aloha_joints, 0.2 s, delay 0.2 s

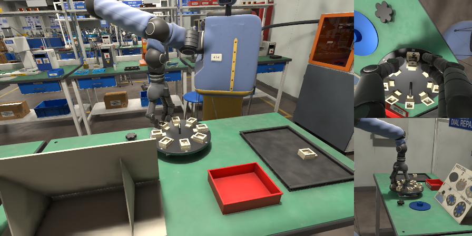R joints 122 43 -121 118 -72 16 1, 674 -249 95, 0 0 -100, -94 34 0, 43, tips 0 -33 176, 15 32 178, -15 32 179. Torso joints 551. Camera 1352 16 473, -86 -24 -46, -25 97 -4
[2.125, 0.756, -2.111, 2.062, -1.262, 0.281, 0.019, 0.28, 0.000, -0.033, 0.176, 0.015, 0.032, 0.178, -0.015, 0.032, 0.179, 0.551]

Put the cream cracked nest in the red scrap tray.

[2.109, 0.756, -2.113, 2.061, -1.254, 0.264, 0.020, 0.29, 0.000, -0.033, 0.176, 0.015, 0.033, 0.178, -0.015, 0.032, 0.178, 0.551]
